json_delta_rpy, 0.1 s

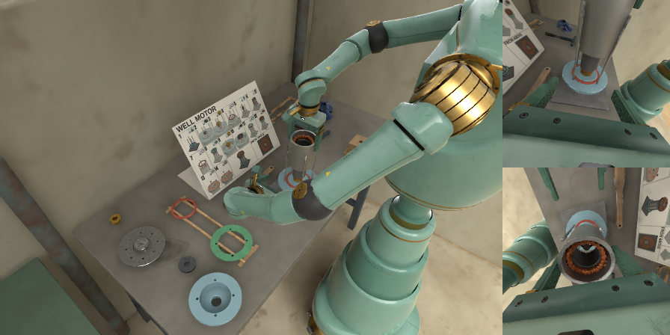R 378 78 250, 0 0 -100, 100 -4 0, 89. L 390 199 133, -6 -91 -40, -100 7 0, 100. Base. Camera 2 835 952, 44 -56 -70, -79 -61 -1

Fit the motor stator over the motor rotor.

{"right": {"position": {"x": -0.1, "y": 0.1, "z": -0.8}, "grip": 0.72}}
